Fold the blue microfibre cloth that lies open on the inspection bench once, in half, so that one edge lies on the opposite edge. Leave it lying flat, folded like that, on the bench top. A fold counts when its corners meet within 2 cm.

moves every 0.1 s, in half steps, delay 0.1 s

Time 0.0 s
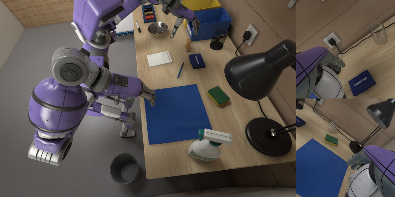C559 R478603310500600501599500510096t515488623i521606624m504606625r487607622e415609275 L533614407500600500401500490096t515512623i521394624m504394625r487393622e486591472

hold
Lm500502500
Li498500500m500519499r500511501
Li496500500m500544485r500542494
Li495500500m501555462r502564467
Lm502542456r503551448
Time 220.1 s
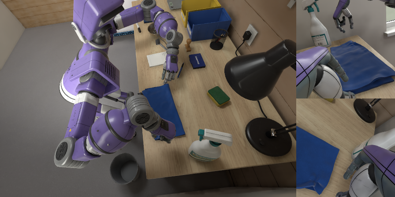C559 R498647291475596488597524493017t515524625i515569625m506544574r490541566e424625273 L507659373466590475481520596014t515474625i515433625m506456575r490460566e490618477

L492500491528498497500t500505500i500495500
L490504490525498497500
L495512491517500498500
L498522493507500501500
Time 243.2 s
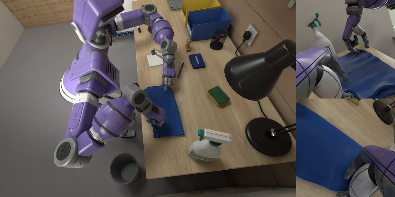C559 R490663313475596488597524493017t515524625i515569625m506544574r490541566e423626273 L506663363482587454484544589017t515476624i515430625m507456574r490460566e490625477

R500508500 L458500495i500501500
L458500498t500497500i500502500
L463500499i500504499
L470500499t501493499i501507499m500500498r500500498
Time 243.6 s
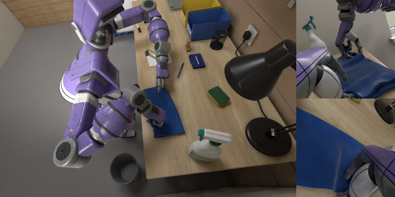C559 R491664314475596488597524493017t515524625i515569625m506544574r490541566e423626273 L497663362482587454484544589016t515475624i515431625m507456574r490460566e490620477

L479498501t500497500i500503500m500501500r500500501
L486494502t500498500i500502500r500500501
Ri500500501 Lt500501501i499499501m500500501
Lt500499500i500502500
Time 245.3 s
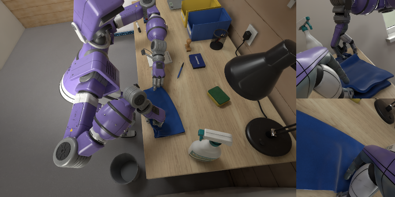C559 R491664314475596488597524493017t515524625i515569625m506544574r490541566e423626273 L493662363481588456484542590001t515465624i516440625m506457574r490460567e489613478

Ri500501501 Lt500496500i500504500
Lt500495500i501504500
Lt500495500i501505500
Lt500494500
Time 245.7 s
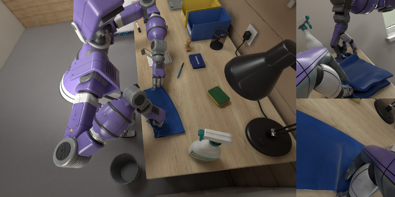C559 R491664314475596488597524493017t515524625i515569626m506544574r490541566e423626273 L493662364481588457484541590000t515461625i516444626m506457574r490460567e489613478

Ri500501500 Lt500493499i501506499
Lt500492499i501508499
Lt500494498i501507498r500500499
Lt500488496i501512496m500500498r500500498
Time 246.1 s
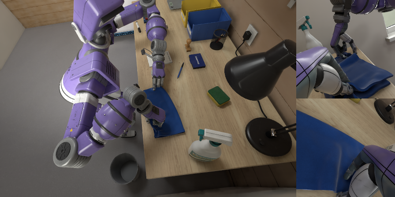C559 R491664314475596488597524493017t515524625i515569625m506544574r490541566e423626273 L493662364481588457484541590000t515460626i517444627m506457574r490460567e489613478

Lt501481494i502518494m500500497r500500497
Lt501479494m500500497r500500497
Lm500500497r500500497
Lm500500497r500500497
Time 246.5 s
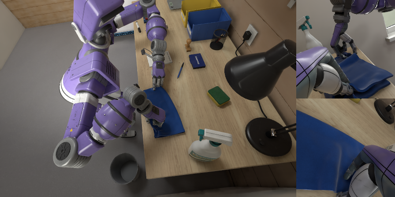C559 R491664314475596488597524493017t515524625i515569625m506544574r490541566e423626273 L493662364481588457484541590000t515460626i516445626m506457571r490460563e489613478

Lm500500497r500500497
Ri500502500 Lm500500497r500500497
Lm500500497r500499497
Lm500500497r500499497
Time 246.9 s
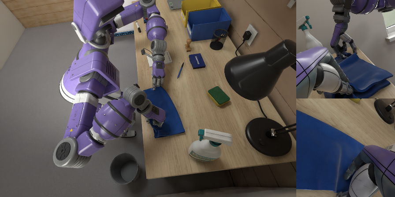C559 R491664314475596488597524493017t515524625i515569625m506544574r490541566e423626273 L493662364481588457484541590000t515460626i516445626m506457568r490460559e489613478

R500502500 Lm500500497
Lm500500497r500499498
Lm500499498
Lr500499499
Lm500499499r500499499
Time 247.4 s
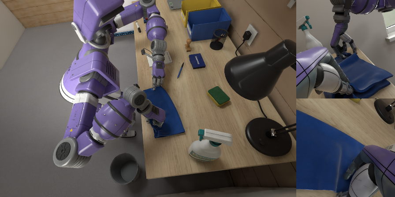C559 R491664314475596488597524493017t515524625i515569625m506544574r490541566e423626273 L493662364481588457484541590000t515460626i516445626m506456563r490458556e489613478

hold
hold
hold
hold
hold
Ri499501501
hold
hold
hold
hold
Ri500502500
hold
hold
hold
hold
Ri500502500
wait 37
L504502501503500500500
L510502503504500501500
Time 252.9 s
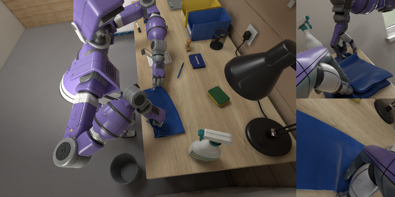C559 R491664314475596488597524493017t515524625i515569625m506544574r490541566e423626273 L493662364481588457484541590000t515460626i516445626m506455563r490457555e489613478

L519504508504500501500e500504500
L527504511504500501500
Ri499502501 L533506513504500501500
L536504513504500501500
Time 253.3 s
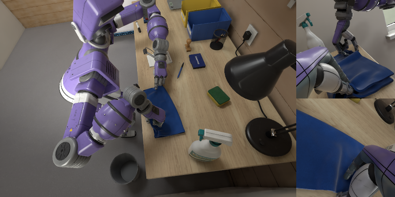C559 R491664314475596488597524493017t515524625i515569625m506544574r490541566e423626273 L496662365481589459484538591000t515460626i516445626m506455563r490457555e489613478

L537502511504500501500
L538500510506500499500
Ri500502500 L533500506
L528498504
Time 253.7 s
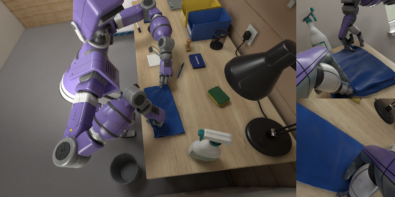C559 R491664314475596488597524493017t515524625i515569626m506544574r490541566e423626273 L504663368480591462484535592000t515460626i516445626m506455563r490457555e490618478

L518500504
L509498502500500500500
L500500500
hold
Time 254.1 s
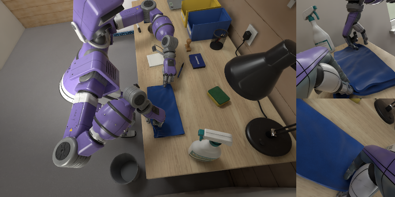C559 R491664314475596488597524493017t515524625i515569626m506544574r490541566e423626273 L508663369480591463484534593000t515460626i516445626m506455563r490457555e490620478

hold
Ri500502500
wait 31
Ri499503501
hold
hold
hold
hold
Ri500502500
hold
L502502501t502475491i504524491m500500501r500500501
L503506502t504464484i507534483
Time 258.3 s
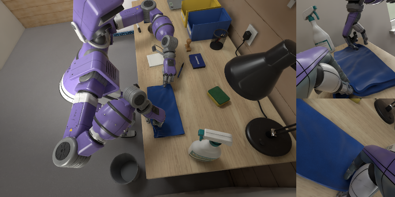C559 R491664314475596488597524493017t515524625i515569626m506544574r490541566e423626273 L507663369480591463484534593000t515460626i516445626m506455563r490457555e490619478

L503508502m500500502r500500502
L501506498497500500500t502478491i503520491m500501504r500501504
L502500494t500491496i501509497m500502508r500503507
L502498494t500505498i499497499m500501509r500502508
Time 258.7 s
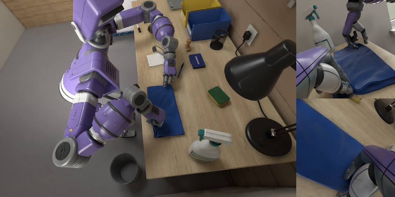C559 R491664314475596488597524493017t515524625i515569626m506544574r490541566e423626273 L508664369480590462484535592000t515459626i517445627m506456566r490458559e490621478

L501496496t500500498i500503499
L500498500t500504498i500497499r500500503
L501498506503500500500t500510499i499490499
Ri500502500 L500498513506500499500t500517499i498483498
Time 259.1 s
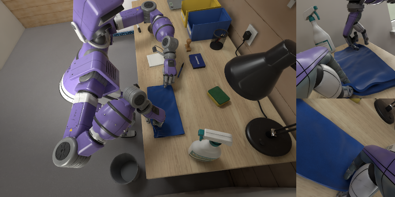C559 R491664314475596488597524493017t515524625i515569626m506544574r490541566e423626273 L508663368480590462484535592000t515463624i516444626m506457574r490460566e490621477

L499496517507500501500t500512500i499487500
L499494517509500502500t500505501i500494501e497478508
L499492514508500503500i500500501e499478502
L499494507504500501500e499484502
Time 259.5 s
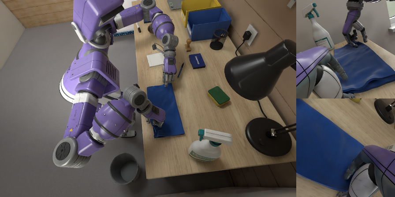C559 R491664314475596488597524493017t515524625i515569625m506544574r490541566e423626273 L508662372480592467484530594018t515477624i515430625m506457574r490460566e489618479

hold
hold
Ri499502500
R500498500 L499492502504500501500t500504500i500496500
R500488500e501492498 L498470503513500503500t500505500i500495500
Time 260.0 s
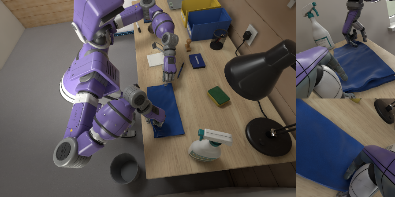C559 R491664314475596488597524493017t515524625i515569625m506544574r490541566e423627273 L508662372479592468483529594017t515476625i515430626m506457574r490460566e489616479

R500470497t501496500i500507500 L494442508520500503500t500503500i500497500
R499446489t500496500i500505500 L489416514525500504500t500507500i500494500
R499432482t500495500 L484404523528500504500t500503500i500497500e481410488
R501434473t500496500i500501500 L484400530525500504500t500508500i500493500e476414491
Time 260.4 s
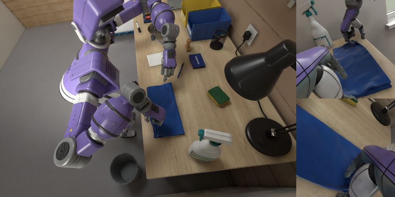C559 R490656312475596488597524493023t515521625i515575625m506544574r490541566e424625273 L506649375477595481483515597026t515482625i515424626m506457574r490460566e488605477

R500446467t500495500i500503500 L483420528518500504500t500508500i500492500
R503448464 L492454517509500502500
R505446458t500496500i500503500
R508438435t500495500i500505500 Li500499500
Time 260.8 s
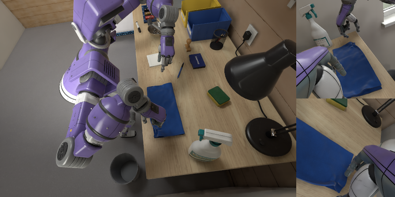C559 R491644306475596488597524494029t515516625i515578625m506544574r490541566e425625273 L503636380475597492482504598039t515490625i515416626m506457574r490460566e484592476

R508436422t500496500i500503500
R508444422t500495500i500505500
R507460439497502500500
R503480467 L500500500
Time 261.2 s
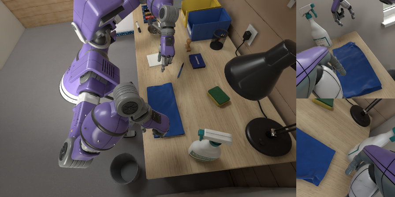C559 R492632291475596489597524494037t515511625i515583625m506544574r490541566e427625273 L503636380475597492482504598040t515491625i515416626m506457574r490460566e484592476

hold
hold
hold
hold
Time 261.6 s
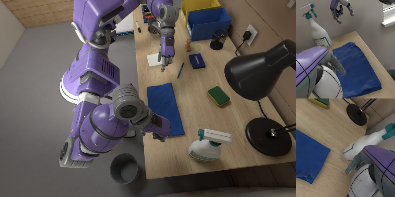C559 R492631288475596488597524493039t515510625i515584625m506544574r490541566e428624273 L503636380475597492482504598040t515491625i515416626m506457574r490460566e484592476

hold
hold
hold
hold
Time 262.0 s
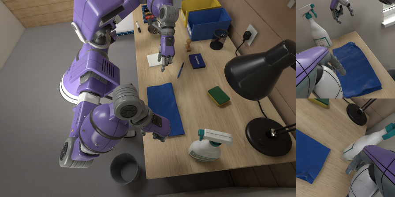C559 R492631288475596488597524493039t515510625i515584625m506544574r490541566e428624273 L503636380475597492482504598040t515491625i515416626m506457574r490460566e484592476

hold
hold
hold
hold
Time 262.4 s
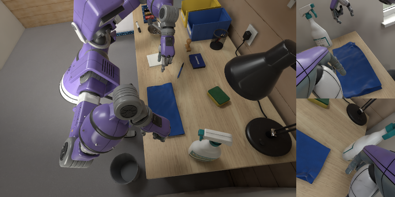C559 R492631288475596488597524493039t515510625i515584625m506544574r490541566e428624273 L503636380475597492482504598040t515491625i515416626m506457574r490460566e484592476

done
